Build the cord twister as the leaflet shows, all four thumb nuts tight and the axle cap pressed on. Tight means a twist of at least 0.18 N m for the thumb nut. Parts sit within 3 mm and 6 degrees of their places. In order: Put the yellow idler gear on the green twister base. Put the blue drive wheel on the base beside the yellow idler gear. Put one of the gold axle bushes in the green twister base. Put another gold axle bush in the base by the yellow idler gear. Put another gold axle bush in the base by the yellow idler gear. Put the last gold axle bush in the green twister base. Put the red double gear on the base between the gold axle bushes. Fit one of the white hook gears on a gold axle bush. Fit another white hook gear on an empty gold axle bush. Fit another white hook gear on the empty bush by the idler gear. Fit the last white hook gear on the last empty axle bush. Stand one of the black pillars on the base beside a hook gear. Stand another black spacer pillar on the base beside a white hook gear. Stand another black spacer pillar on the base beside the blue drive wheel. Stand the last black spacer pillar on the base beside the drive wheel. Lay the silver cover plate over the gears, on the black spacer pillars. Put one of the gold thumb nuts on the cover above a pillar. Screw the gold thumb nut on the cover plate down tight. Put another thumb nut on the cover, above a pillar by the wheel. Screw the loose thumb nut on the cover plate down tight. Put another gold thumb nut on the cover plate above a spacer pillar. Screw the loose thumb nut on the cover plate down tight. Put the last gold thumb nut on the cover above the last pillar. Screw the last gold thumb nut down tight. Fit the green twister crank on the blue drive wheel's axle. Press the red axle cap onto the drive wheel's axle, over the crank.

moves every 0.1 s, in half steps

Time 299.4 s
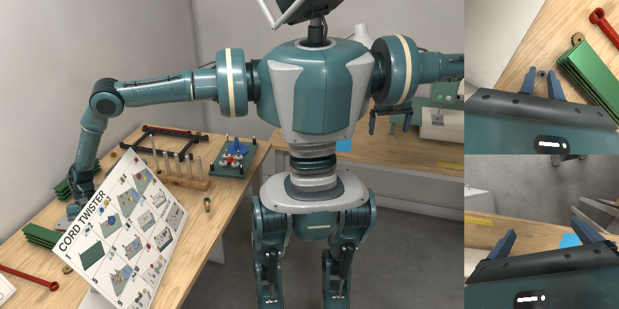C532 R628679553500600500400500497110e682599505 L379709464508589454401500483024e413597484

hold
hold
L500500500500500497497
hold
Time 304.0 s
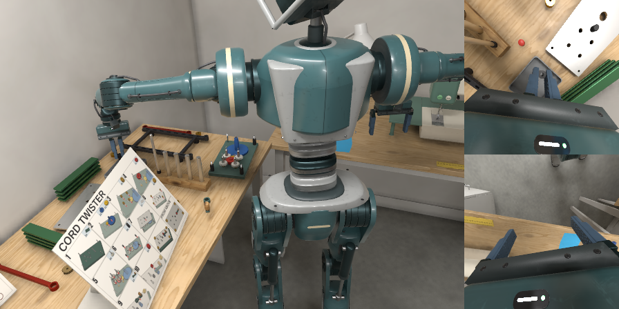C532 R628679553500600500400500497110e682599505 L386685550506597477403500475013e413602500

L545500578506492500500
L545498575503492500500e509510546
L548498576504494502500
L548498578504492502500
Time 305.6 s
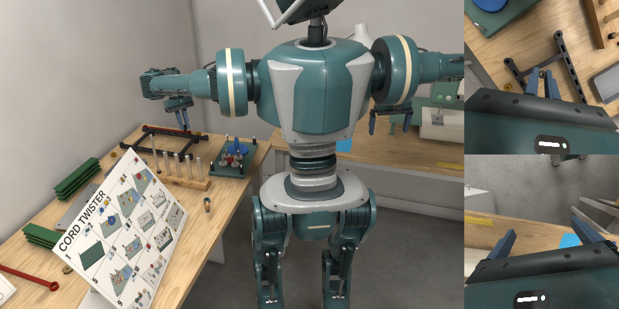C532 R628679553500600500400500497110e682599505 L442686597516595473414501450013e431613539

L587504518489490494500
L586502516489490494500
L581500518490490493500
L573500517492492494500
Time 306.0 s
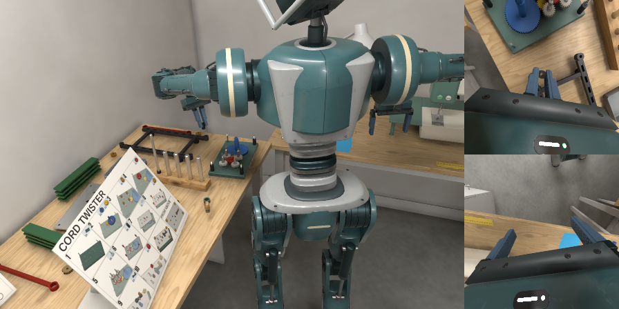C532 R628679553500600500400500497110e682599505 L460686601523592467418500443013e439616546

L567504514493494495500
L562508511495494494500e530506521
L556510505495494494500
L548512502497496497500
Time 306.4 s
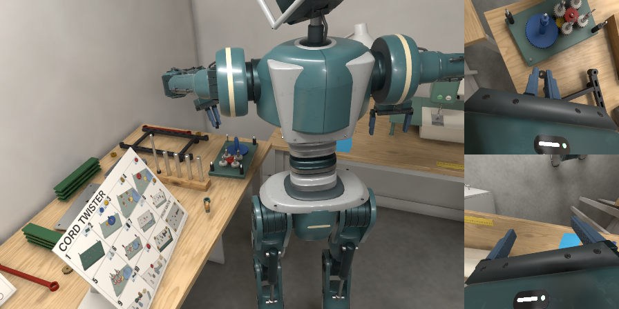C532 R628679553500600500400500497110e682599505 L473688603528589464420501440013e446618551

L541514497499498499500
L533512494499498499500
L524512494
L519510494
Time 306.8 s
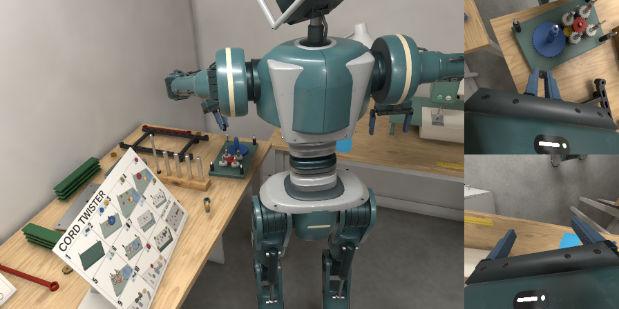C532 R628679553500600500400500497110e682599505 L480691602529589464421501439013e448620552

L514508495
L509506498
L504502499
hold
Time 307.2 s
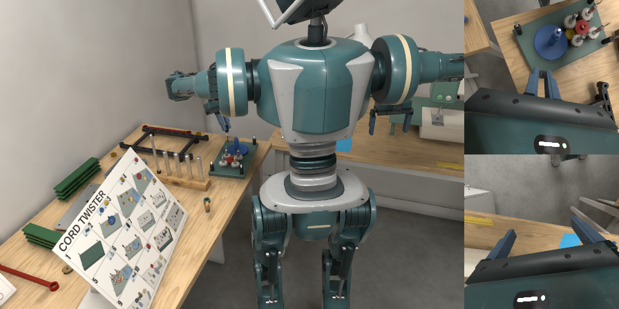C532 R628679553500600500400500497110e682599505 L482692601529589464421501439013e448621552

hold
L500500500
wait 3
L500502500
L501506501
L501506501
L500506500
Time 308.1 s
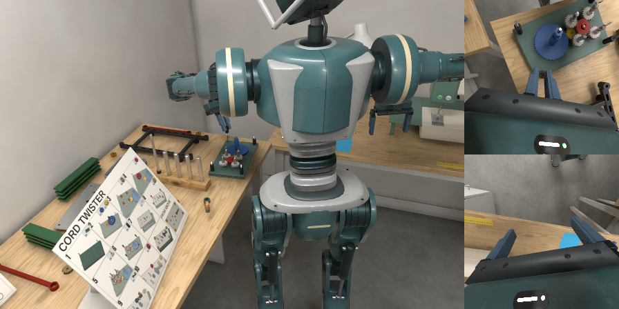C532 R628679553500600500400500497110e682599505 L482693602529589464421501439013e449621552

L500506500
L500504500
L500504500
L500508500
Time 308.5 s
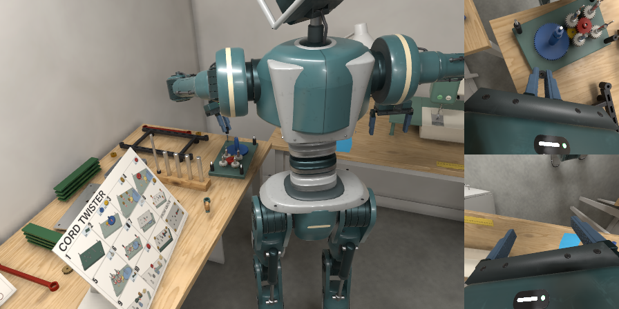C532 R628679553500600500400500497110e682599505 L482694602529589464421501439013e449622552

L500510500
L500510500
L500510500
L500512500
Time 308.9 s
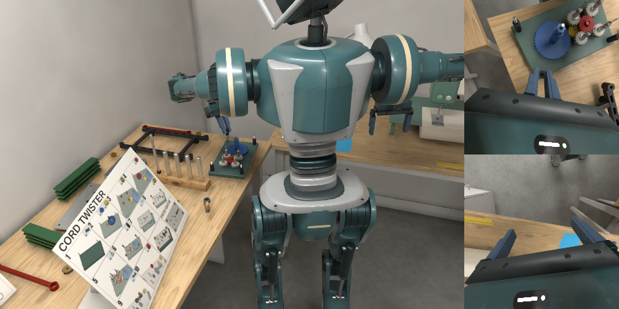C532 R628679553500600500400500497110e682599505 L482696602529589464421501439013e450623552

L500512500
L499512501
L499512501
L500512500
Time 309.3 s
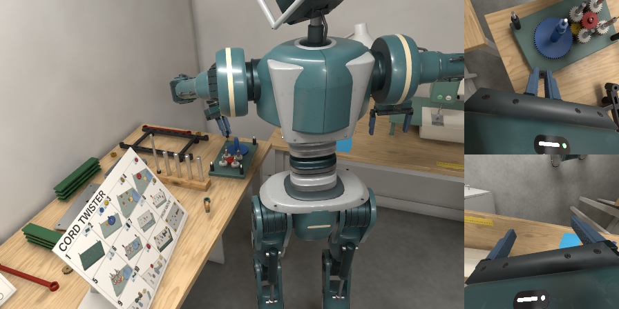C532 R628679553500600500400500497110e682599505 L482699602529589464421501439013e452624553

L500512500
L499510501
L500510500
L501512501
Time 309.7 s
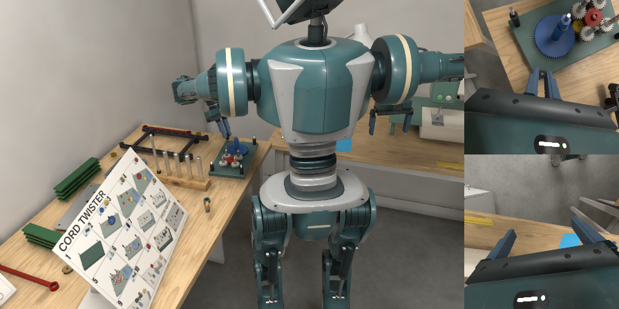C532 R628679553500600500400500497110e682599505 L482701602529589464421501439013e453625553

L501512501
L500512500
L500510500
L500510500
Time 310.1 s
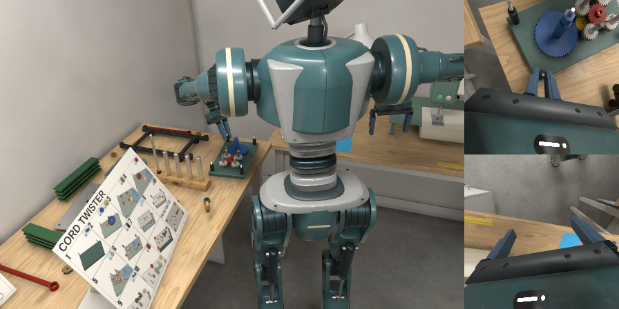C532 R628679553500600500400500497110e682599505 L482704602529589464421501439013e455627553

L500508500
hold
hold
L500500500500500500511
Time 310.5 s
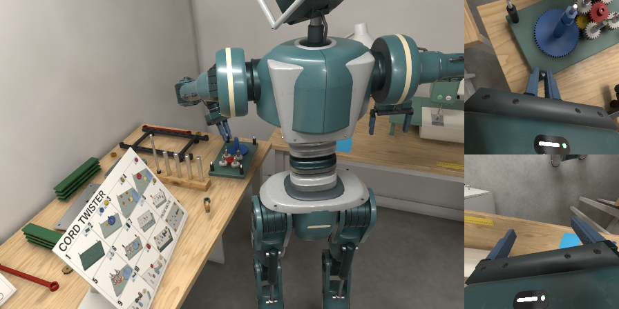C532 R628679553500600500400500497110e682599505 L482705602529589464421501439013e455627553

hold
hold
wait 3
L500494500
L500486500
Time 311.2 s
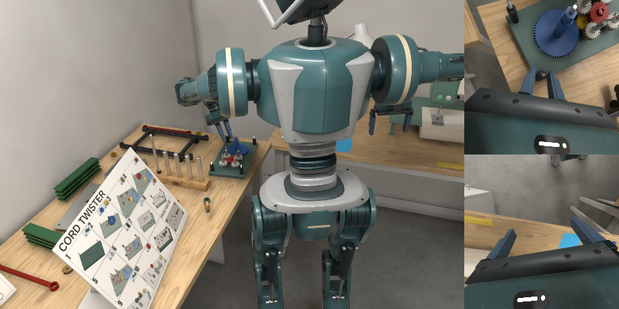C532 R628679553500600500400500497110e682599505 L482704602529589464421501439024e455627553

L500472500
L499460499e476476498
L492446500e468468494
L482438498501498501500e462466489
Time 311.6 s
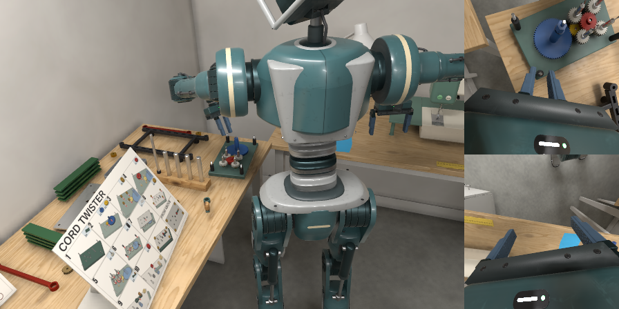C532 R628679553500600500400500497110e682599505 L481696602529589464421501439024e450622552

L459442494504494504500
L438454489505492506500
L423474487507492507500
L416490488510492507500
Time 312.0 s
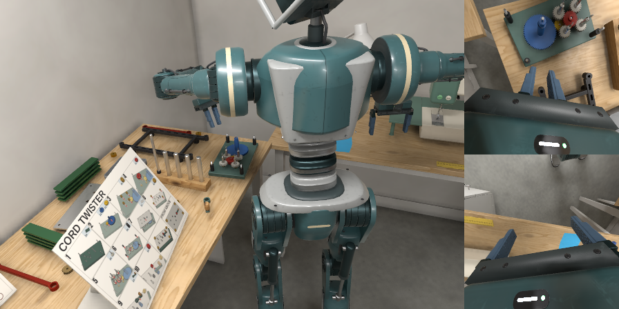C532 R628679553500600500400500497110e682598505 L471686600527591469424500435024e438616546

L413500488510490507500
L410500488508490509500
L413498488508490509500
L411496489509490510500e468480465
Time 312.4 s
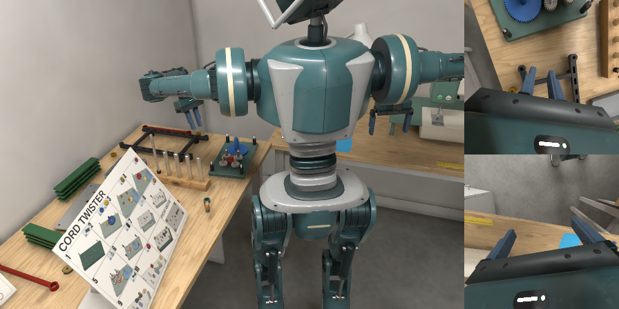C532 R628679553500600500400500497110e682598505 L449685597522595478429500429024e430614537

L414496489509490510500
L413498488508492509500
L407500488508490509500
L409500486509490510500
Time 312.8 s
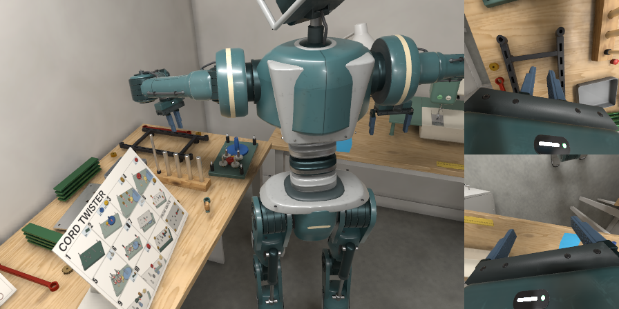C532 R628679553500600500400500497110e682599505 L429685594517598486435501424024e425611530

L415500478508488512500
L422498468507486510500
L425498457507486510500
L430500448507484510500
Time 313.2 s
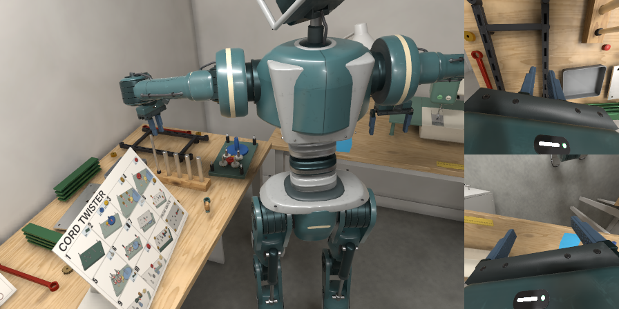C532 R628679553500600500400500497110e682599505 L411684588510599493443500418024e420609521

L437500441507482510500
L445498437507482510500
L446500433505482509500
L448500434505482509500
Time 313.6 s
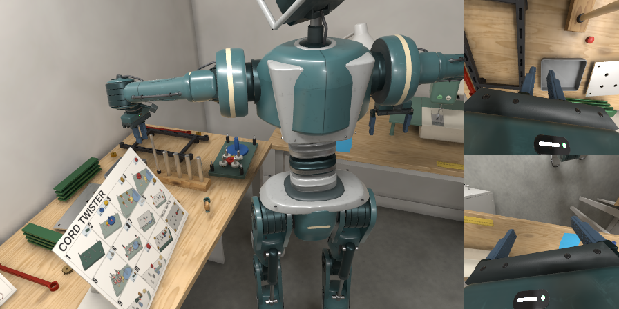C532 R628679553500600500400500497110e682599505 L398684574503600499455501411024e415604506

L445500434504482510500
L442500431504480510500
L442502428504480510500
L444504427502482509500
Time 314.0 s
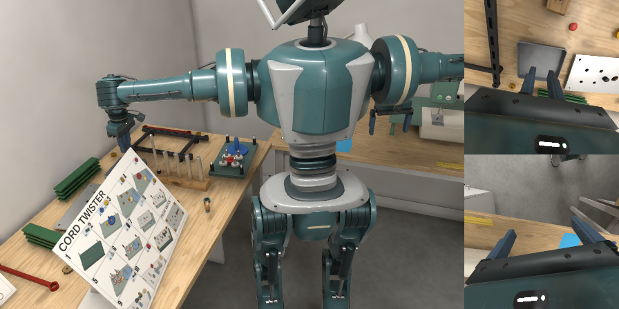C532 R628679553500600500400500497110e682599505 L385685558495600503468501405024e413598494

L445502426502484509500
L448502423501486510500
L455502422502490509500
L459502420501492507500e505478458
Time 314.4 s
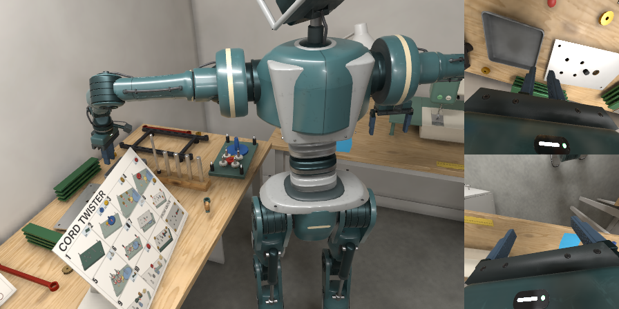C532 R628679553500600500400500497110e682599505 L374685542488599503478501402024e413592485

L464506419500494506500
L469510419501498504500
L472512422
L473514427500500503500
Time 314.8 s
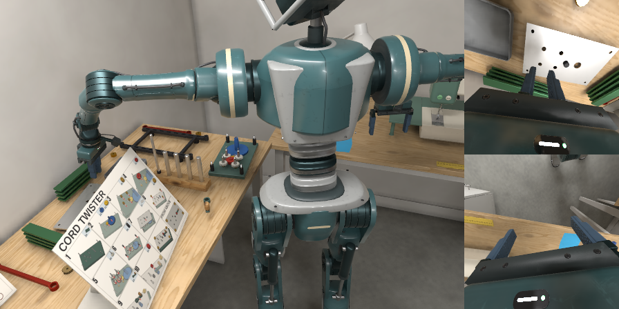C532 R628679553500600500400500497110e682599505 L367687524485599504481501402024e415588477

L477516434500500503500
L480520443500500503500
L483524455
L490530468
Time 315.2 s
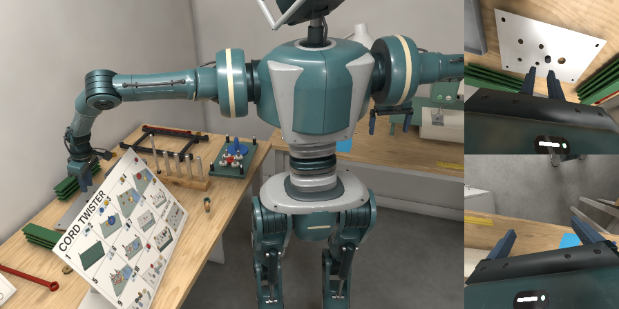C532 R628679553500600500400500497110e682599505 L362691511483598504481501402024e415587475

L495530480501500501500
L498526489
L499520496
L500514500
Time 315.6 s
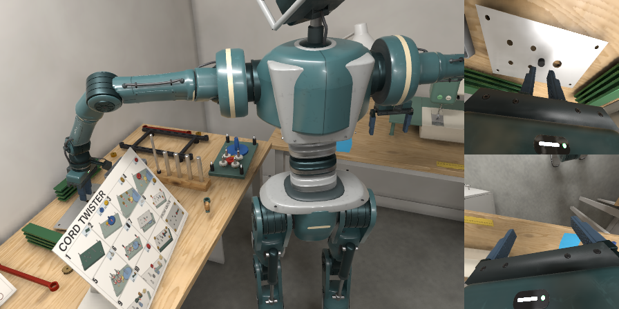C532 R628679553500600500400500497110e682599505 L362697508482598505481501402024e414590477

L500508500
hold
hold
hold
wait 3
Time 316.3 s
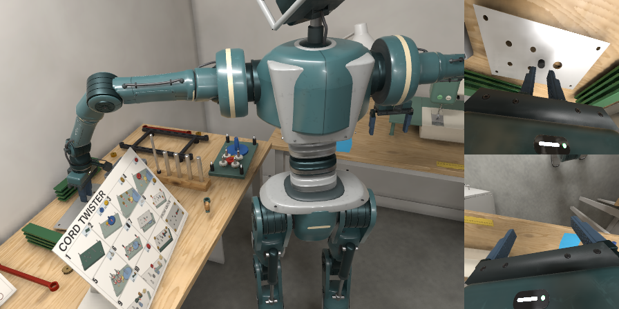C532 R628679553500600500400500497110e682599505 L362698508482598504481501402024e414590477

L500500500500500500505
L500502500
L500506500
L500510503500500500497
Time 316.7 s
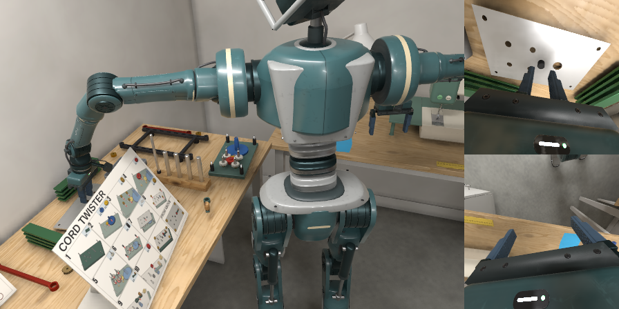C532 R628679553500600500400500497110e682599505 L362699508482598504481501402028e414591478

L500512503
L500510500
L499510499
L500510500
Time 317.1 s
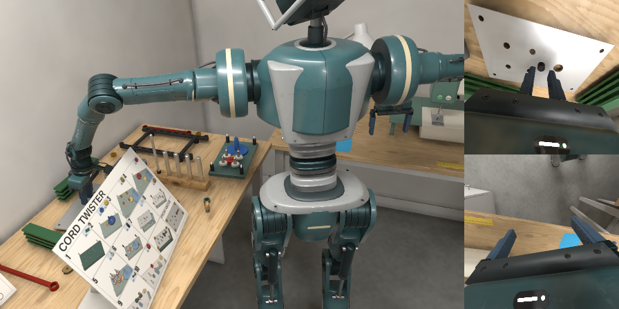C532 R628679553500600500400500497110e682599505 L361702508482598504481501402026e414592480

L501512501
L500512500
L500510500
L499510501
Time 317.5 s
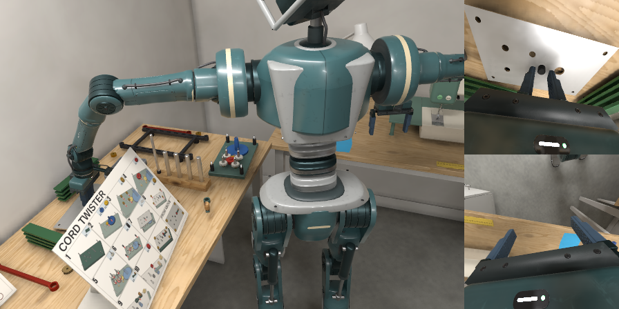C532 R628679553500600500400500497110e682599505 L362704509482598504481501402026e413594481

L499512501
L500512500
L500510500
L500508500
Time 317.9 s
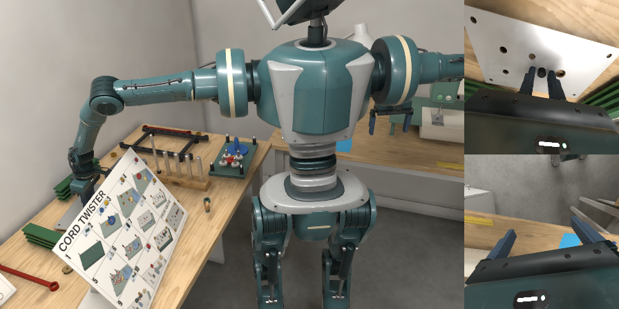C532 R628679553500600500400500497110e682599505 L361707509482598505481501402026e413595483

L500506500
hold
hold
L500500500499500501474
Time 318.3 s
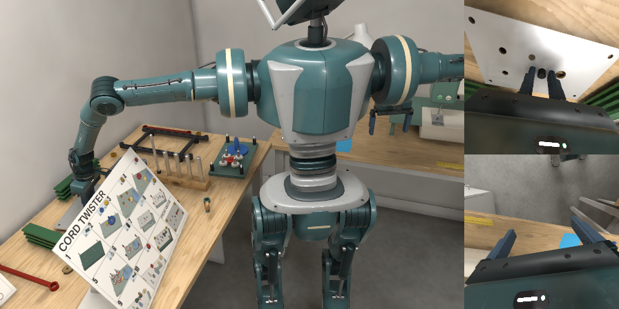C532 R628679553500600500400500497110e682599505 L361707509482598504481501402026e413596484

hold
hold
hold
hold
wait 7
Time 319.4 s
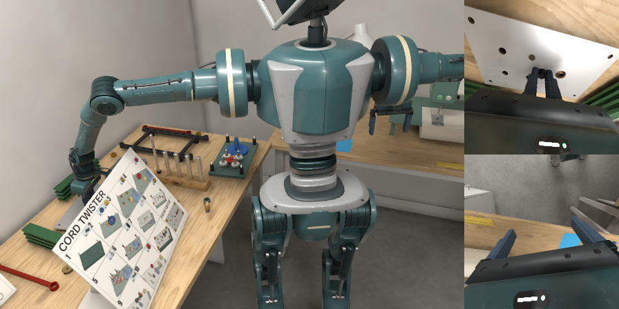C532 R628679553500600500400500497110e682599505 L361707509482598504481500402015e413596484

L501496501
L501492501
L500486500
L500480500
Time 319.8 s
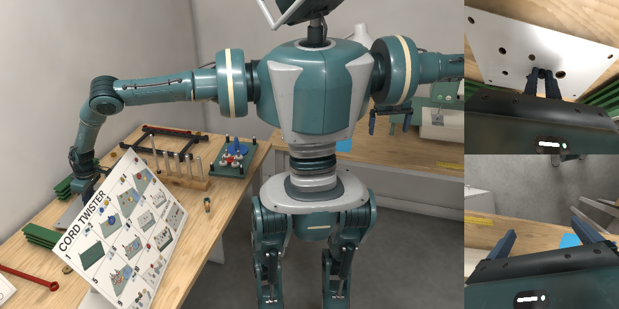C532 R628679553500600500400500497110e682599505 L362705509482598504481500402015e413595483

L501472501501500499500
L501464501
L500456503
L501454504
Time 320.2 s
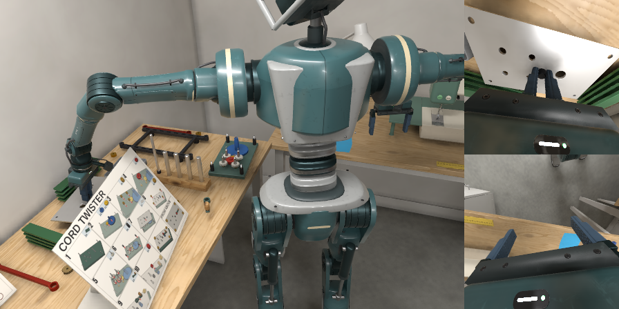C532 R628679553500600500400500497110e682599505 L362698509482598504481501402015e414591478

L501454504e507482469
L503454503
L501458501
L500466500
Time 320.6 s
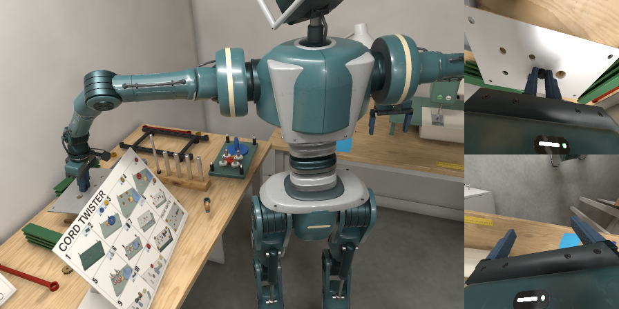C532 R628679553500600500400500497110e682599505 L362689510482598504481501402015e416587472

L500472500
L501478501
L500484500
L500488500
